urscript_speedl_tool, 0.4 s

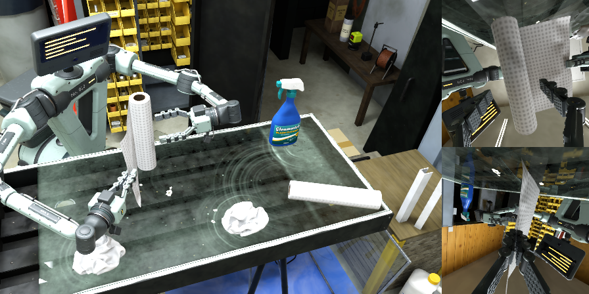R -227 865 833, 28 5 96, -96 0 28, 1. L -164 849 1028, -96 13 -23, 23 0 -97, 100. Camera 1903, 3 67 74, 100 -4 0

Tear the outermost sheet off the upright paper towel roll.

speedl(in_tool([0.000, 0.000, 0.000, 0.00, 0.00, 0.00]), a=5) # right
rq_move(255) # right
speedl(in_tool([0.000, 0.005, 0.112, 0.25, 0.01, 0.03]), a=5) # left
rq_move(34) # left
